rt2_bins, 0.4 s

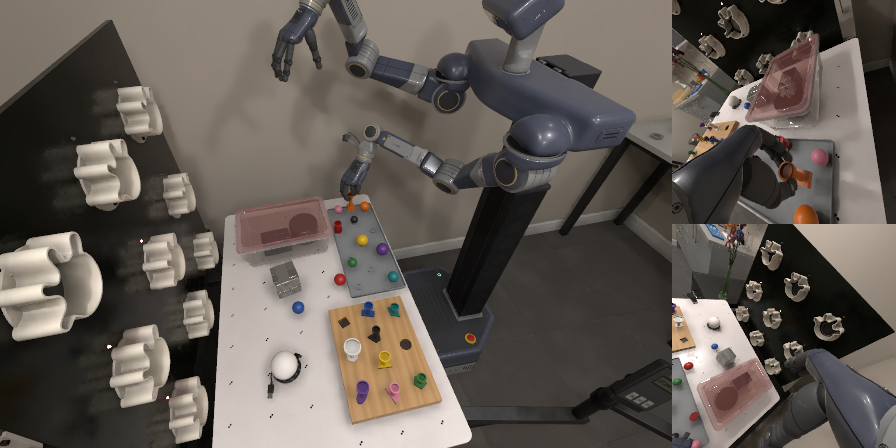R 552 -152 571, 0 0 -100, 85 52 0, 96, tips 15 -12 123, 21 106 124, 4 106 125, -13 107 122, -28 104 102. L 415 -169 106, -1 0 -100, -76 -65 1, 21, tips 15 -28 124, 23 -64 126, 6 -65 125, -10 -41 61, -21 -40 55. Base. Camera 605 750 881, -10 -70 -70, -99 17 -3

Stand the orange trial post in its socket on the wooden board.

0 128 128 128 128 128 128 0 128 128 128 128 128 128 128 128 128 128 128 128 128 128 128 141 182 168 129 127 139 238 128 130 129 128 128 128 128 126 128 128 127 126 128 128 127 128 128 128
